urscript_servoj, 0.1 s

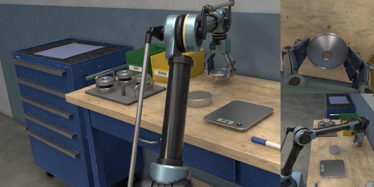R joints -23 30 94 0 90 23, 987 313 52, 0 0 -100, 0 100 0, 95. Camera -406 -653 570, 64 69 -33, 71 -70 -9
servoj([-0.4084, 0.5279, 1.6451, -0.0080, 1.5639, 0.4087])
rq_move(52)

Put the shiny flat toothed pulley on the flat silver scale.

servoj([-0.4096, 0.5262, 1.6198, -0.0082, 1.5624, 0.4097])
rq_move(85)
